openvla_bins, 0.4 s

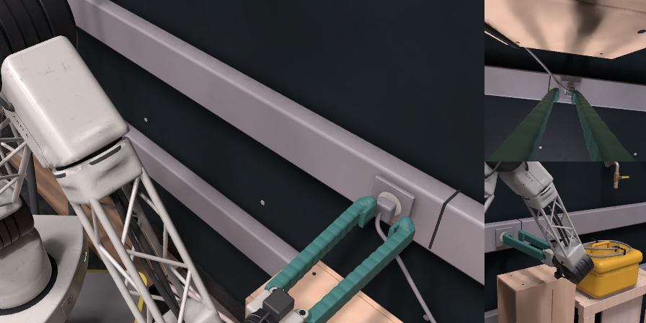R 246 106 936, 70 -46 55, -72 -45 54, 47. Camera 1636, 0 -77 -64

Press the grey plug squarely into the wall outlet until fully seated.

130 124 131 128 129 129 0
